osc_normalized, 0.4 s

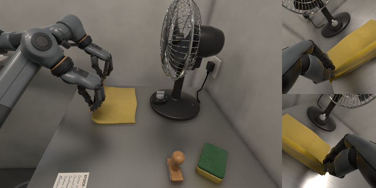R 424 -281 78, 5 -3 -100, 70 -71 5, 0, tips 16 37 124, 24 51 125, 6 51 125, -13 48 121. L 569 -143 79, 3 -3 -100, -70 72 -4, 0, tips 16 -38 124, 24 -51 125, 6 -52 125, -13 -48 121. Camera 192 -670 403, 65 53 -55, 66 -75 6

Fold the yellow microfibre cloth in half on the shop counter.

[0.295, -0.298, -0.183, 0.039, 0.038, -0.001, 1.00, 0.000, 0.000, 0.000, 0.000, 0.000, 0.000, 0.000, 0.000, 0.000, 0.000, 0.000, 0.000, 0.292, -0.295, -0.187, 0.036, 0.022, 0.011, 1.00, 0.000, 0.000, 0.000, 0.000, 0.000, 0.000, 0.000, 0.000, 0.000, 0.000, 0.000, 0.000]
